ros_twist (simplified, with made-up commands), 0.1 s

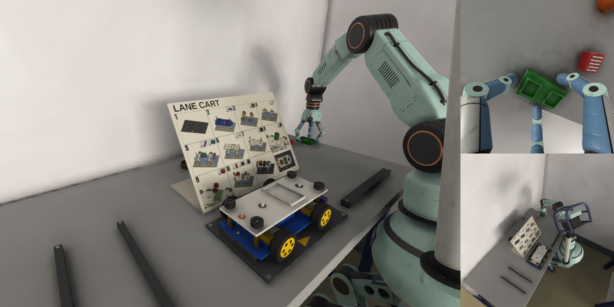R 467 -284 21, 0 0 -100, 100 -4 0, 73, tips 0 -45 146, 38 22 147, -39 22 146. Base. Camera -94 687 360, 71 -60 -37, -64 -77 0

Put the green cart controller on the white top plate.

twist: {linear: {x: 0.000, y: 0.000, z: 0.000}, angular: {x: 0.00, y: 0.00, z: 0.00}}
gripper: {position: 0.051}
thumb: {thumb_x: 0.000, thumb_y: 0.010, thumb_z: 0.000}
index: {index_x: -0.020, index_y: -0.010, index_z: 0.000}
middle: {middle_x: 0.020, middle_y: -0.010, middle_z: 0.000}
cmd_vel: {linear: {x: 0.000, y: 0.000}, angular: {z: 0.00}}
